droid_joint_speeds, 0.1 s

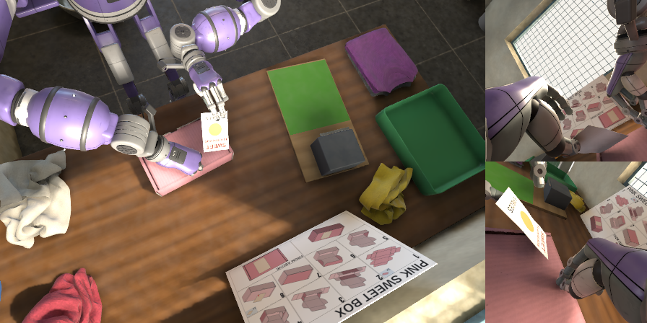R joints 131 28 -117 86 95 -32 11, 606 -24 89, 0 1 -100, 68 73 1, 0, tips 16 48 122, 24 51 125, 6 49 124, -10 43 55. L joints 78 44 -76 135 148 87 -98, 531 98 170, 80 3 -60, -60 -3 -80, 40, tips 14 -14 124, 24 -70 125, 6 -69 125, -10 -40 66. Torso joints 374. Base. Camera 823 -44 843, -20 20 -96, 47 88 8

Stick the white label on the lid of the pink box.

[0.00, 0.00, 0.00, 0.00, 0.01, 0.00, -0.01, 1.00, 0.000, 0.000, 0.000, 0.000, 0.000, 0.000, 0.000, 0.000, 0.000, 0.000, 0.000, 0.000, 0.28, 0.68, 0.03, -0.05, 0.43, -0.54, 0.28, 0.60, 0.001, -0.011, -0.001, 0.000, 0.000, 0.000, 0.000, 0.000, 0.000, 0.000, 0.000, 0.000, -0.002, 0.000, 0.000, 0.00]
